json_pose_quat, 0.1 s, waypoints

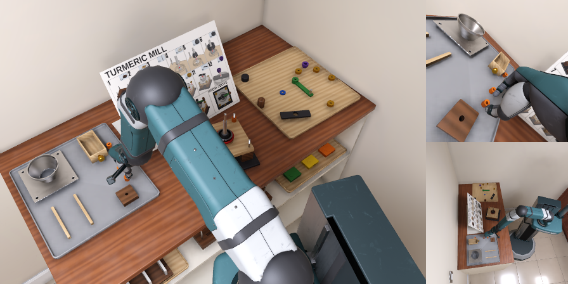R 287 -535 51, 0 1 -100, 37 -93 -1, 13, tips 15 27 124, 15 66 126, 6 43 74. Base. Camera 205 178 1029, -16 -60 -78, -96 28 -1
{"arm": {"position": [0.287, -0.535, 0.051], "rotation": [0.003, -0.982, -0.187, 0.000], "gripper": 0.013, "thumb": [0.015, 0.027, 0.124], "index": [0.015, 0.066, 0.126], "middle": [0.006, 0.043, 0.074]}, "base": [0.000, 0.000, 0.000]}

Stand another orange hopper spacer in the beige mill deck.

{"arm": {"position": [0.289, -0.536, 0.046], "rotation": [0.002, -0.983, -0.186, 0.001], "gripper": 0.014, "thumb": [0.015, 0.026, 0.124]}}
